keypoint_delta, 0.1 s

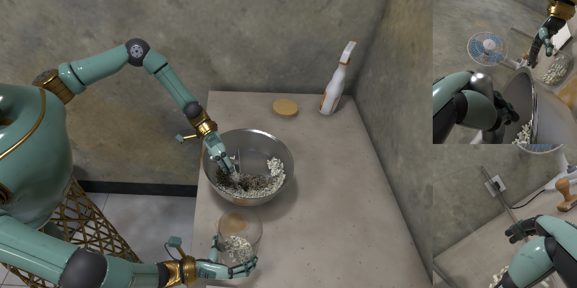R 54 705 304, 62 20 76, 77 -1 -63, 81, tips 13 -18 99, 18 89 103, 4 88 106. L 34 654 503, 46 84 -30, -31 47 83, 0, tips 12 -45 100, 17 -33 102, 4 -40 104. Camera 771, 0 73 68, 100 0 0

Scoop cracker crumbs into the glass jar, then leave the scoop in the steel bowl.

R500500500504500498497501504t500506502i499487503m500488501 L500506499504499503504499503t509478486i497517489m500509495
